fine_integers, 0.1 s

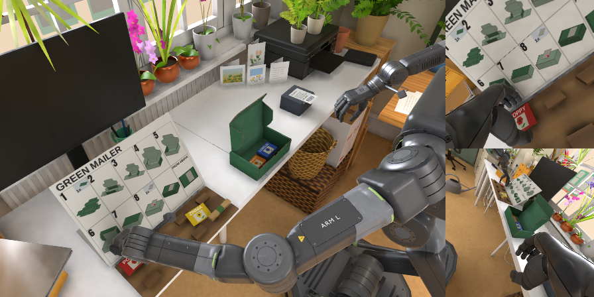R 296 -243 877, 11 13 -99, 64 75 17, 31, tips 15 24 124, 21 70 126, 4 70 125, -13 71 122, -28 72 109. L 533 610 779, -1 -1 -100, -100 0 1, 64, tips 15 -7 125, 21 -86 125, 4 -86 125, -12 -87 122, -28 -89 109. Base. Camera 52 760 1609, 48 -54 -69, -76 -65 -2
29566,-24303,87727,10548,28866,2454,3111,1472,2399,12447,2107,7008,12573,350,7012,12546,-1276,7052,12157,-2790,7247,10924,53258,60965,77922,22099,-22178,31,6378,1542,-731,12456,2141,-8589,12521,384,-8628,12537,-1235,-8701,12163,-2789,-8924,10899,0,0,0

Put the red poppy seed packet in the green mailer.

29541,-24295,87736,10542,28858,2462,3135,1488,2457,12450,2104,7013,12571,353,7018,12543,-1274,7058,12154,-2788,7264,10924,53212,61111,76221,22162,-22219,-38,6387,1547,-785,12453,2138,-8608,12521,386,-8647,12539,-1230,-8678,12163,-2783,-8921,10900,2,-3,0
